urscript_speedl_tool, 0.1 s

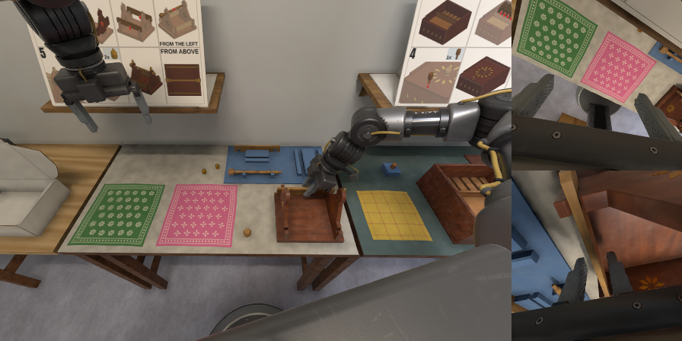R 177 586 409, -34 94 0, -1 0 -100, 28. L -317 295 397, 0 100 0, 97 0 26, 110. Base. Head -15 50. Camera 648, 0 77 64, 100 0 0

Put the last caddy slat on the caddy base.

speedl(in_tool([-0.027, 0.000, -0.083, 0.00, 0.00, 0.00]), a=5) # right
rq_move(190) # right
speedl(in_tool([0.000, 0.000, 0.000, 0.00, 0.00, 0.00]), a=5) # left
rq_move(0) # left
set_base([0.000, 0.000, 0.00])
set_head([0.00, 0.00])
